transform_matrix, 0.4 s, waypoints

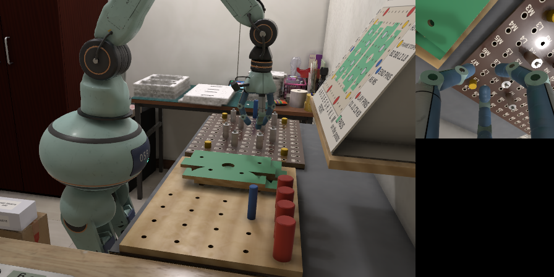R 450 9 1009, -1 3 -100, -26 96 3, 33, tips 0 -24 147, 21 13 147, -21 12 147. Base. Camera 500 -1054 1311, -17 93 -32, 98 19 3
matrix: -0.965 -0.262 -0.006 0.450 -0.262 0.965 0.029 0.009 -0.002 0.029 -1.000 1.009; gripper: 0.033; thumb: 0.000 -0.024 0.147; index: 0.021 0.013 0.147; middle: -0.021 0.012 0.147
base: 0.000 0.000 0.000

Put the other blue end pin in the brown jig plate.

matrix: -0.965 -0.261 0.000 0.461 -0.261 0.965 0.010 -0.141 -0.003 0.010 -1.000 1.007; middle: -0.022 0.013 0.147
